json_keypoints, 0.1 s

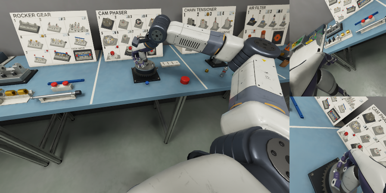R 594 -286 74, 3 1 -100, 98 20 3, 4, tips 18 33 107, 18 59 108, 7 44 64, -10 42 58, -22 41 52. L 399 400 165, 0 0 -100, -100 0 0, 96, tips 15 12 123, 21 -106 124, 4 -106 125, -13 -107 122, -28 -104 102. Base. Head -31 46. Camera 119 -41 384, 60 -35 -72, -51 -86 0
{"right": {"points": [589.7, -286.7, 193.4, 581.8, -288.1, 73.1, 605.5, -283.2, 73.9], "thumb": [17.9, 32.6, 106.7], "index": [18.3, 59.2, 108.2], "middle": [6.7, 44.3, 64.3], "ring": [-10.0, 41.6, 57.6], "little": [-21.8, 41.4, 52.1]}, "left": {"points": [399.5, 399.8, 284.6, 341.4, 399.7, 164.6, 457.4, 399.8, 164.5], "thumb": [15.1, 12.0, 123.1], "index": [21.1, -105.7, 124.2], "middle": [4.0, -106.2, 125.3], "ring": [-12.5, -106.9, 121.5], "little": [-28.1, -104.4, 102.2]}, "base": [0.0, 0.0, 0.000], "head": [-0.533, 0.801]}

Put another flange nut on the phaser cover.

{"right": {"points": [589.6, -286.7, 189.4, 583.8, -287.7, 69.2, 603.4, -283.7, 69.9], "thumb": [18.5, 35.9, 105.1], "index": [19.1, 54.8, 106.1], "middle": [6.7, 44.4, 64.4], "ring": [-10.5, 41.1, 58.2], "little": [-21.1, 40.6, 52.5]}, "left": {"points": [399.7, 399.9, 284.4, 341.6, 399.8, 164.5, 457.6, 399.9, 164.4]}}
